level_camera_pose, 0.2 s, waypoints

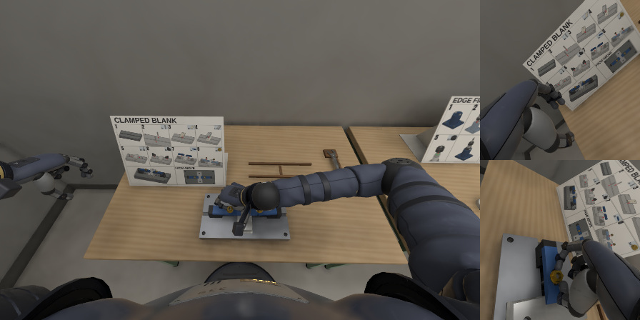R -35 597 229, -2 100 -1, -84 -2 54, 2, tips 7 34 108, 26 59 110, 7 44 72, -10 41 63, -22 41 57. L -434 408 221, 0 100 0, -16 0 -99, 49, tips 15 -15 124, 24 -78 125, 6 -79 125, -10 -40 66, -21 -39 60. Base. Camera 681, 0 80 59, 100 0 0
R491649307498600499416498554002t500500500i500500500m500500500r500500500l500500500 L392602305500600500484500401049t500500500i500500500m500500500r500500500l500500500 B500500500

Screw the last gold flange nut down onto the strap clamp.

R491650307498600499416499554000t508504497i496495496 Lt500499500r500500499
